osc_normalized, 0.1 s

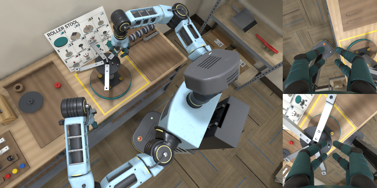R 488 -114 1125, 5 2 -100, -92 -39 -6, 13, tips 18 -15 131, 19 15 131, -19 14 131, -19 -15 131. L 396 269 1127, 0 -1 -100, 80 -60 1, 26, tips 18 21 131, 19 -21 131, -19 -21 131, -19 21 131. Base. Camera 177 303 1861, 11 -34 -93, -86 -51 9

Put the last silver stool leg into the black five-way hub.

[-0.003, -0.158, 0.007, 0.004, -0.013, -0.061, 0.75, 0.000, 0.000, 0.000, 0.000, 0.000, 0.000, 0.000, 0.000, 0.000, 0.000, 0.000, 0.000, 0.000, 0.000, 0.000, 0.000, 0.000, 0.000, 0.53, 0.000, 0.000, 0.000, 0.000, 0.000, 0.000, 0.000, 0.000, 0.000, 0.000, 0.000, 0.000, 0.000, 0.000, 0.000]
